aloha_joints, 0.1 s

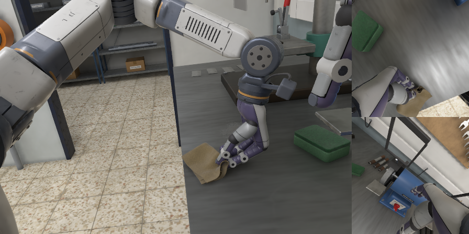R joints 118 16 -79 92 -99 99 -105, 521 16 274, 0 0 -100, 100 0 0, 96, tips 15 -12 123, 21 106 124, 4 106 125, -13 107 122, -28 104 102. L joints -49 132 32 98 124 -75 35, 437 310 19, -77 -11 -63, -62 -8 78, 0, tips 15 -38 125, 22 -50 126, 4 -50 126, -13 -47 122, -28 -48 109. Torso joints 592. Camera 356 -173 355, -1 91 -42, 99 -4 -11
[-0.856, 2.306, 0.566, 1.709, 2.169, -1.318, 0.616, 0.00, 0.015, -0.038, 0.125, 0.022, -0.050, 0.126, 0.004, -0.050, 0.126, -0.013, -0.047, 0.122, -0.028, -0.048, 0.109, 2.054, 0.277, -1.376, 1.610, -1.723, 1.726, -1.835, 1.00, 0.015, -0.012, 0.123, 0.021, 0.106, 0.124, 0.004, 0.106, 0.125, -0.013, 0.107, 0.122, -0.028, 0.104, 0.102, 0.592]

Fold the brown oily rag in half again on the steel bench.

[-0.886, 2.331, 0.580, 1.647, 2.185, -1.327, 0.585, 0.00, 0.016, -0.050, 0.122, 0.021, -0.042, 0.123, 0.005, -0.047, 0.124, -0.013, -0.048, 0.122, -0.028, -0.049, 0.109, 2.054, 0.277, -1.375, 1.609, -1.723, 1.726, -1.836, 1.00, 0.015, -0.012, 0.123, 0.021, 0.106, 0.124, 0.004, 0.106, 0.125, -0.013, 0.107, 0.122, -0.028, 0.104, 0.102, 0.592]
